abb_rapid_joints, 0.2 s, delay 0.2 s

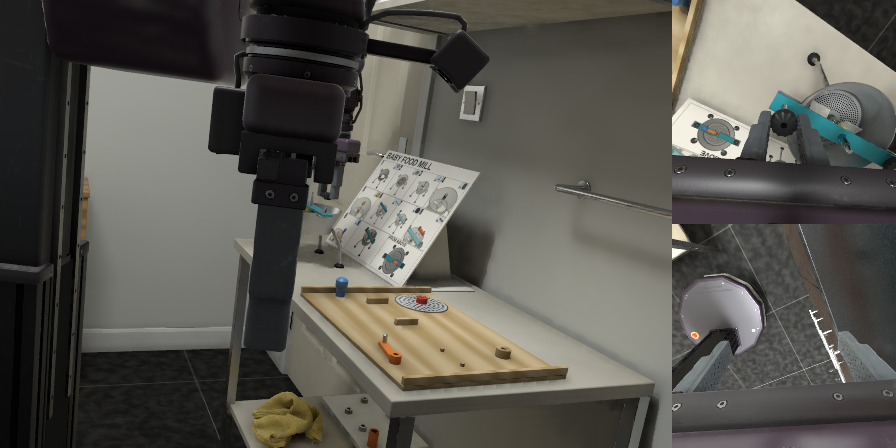R joints 30 129 -57 144 -52 5 117, 212 -402 250, 0 0 -100, 0 -100 0, 110. L joints 31 107 -65 96 -56 11 132, 275 596 177, 0 0 -100, -72 70 0, 26. Torso joints 829. Base. Camera 222 -759 360, 6 98 -18, 99 -3 13
T_ROB_R: MoveAbsJ [29.8,128.9,-57.1,143.6,-51.9,4.9,117.2], vmax, fine, tool0;
T_ROB_R: g_MoveTo 110.0;
T_ROB_L: MoveAbsJ [30.7,106.8,-64.8,96.3,-55.7,10.8,132.4], vmax, fine, tool0;
T_ROB_L: g_MoveTo 26.1;
Set_torso [829.2];
Set_base [0.0,0.0,0.0];

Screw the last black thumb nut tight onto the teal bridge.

T_ROB_L: MoveAbsJ [30.2,105.7,-65.8,95.6,-54.3,10.2,132.4], vmax, fine, tool0;
T_ROB_L: g_MoveTo 21.3;
Set_base [-0.1,0.1,0.0];
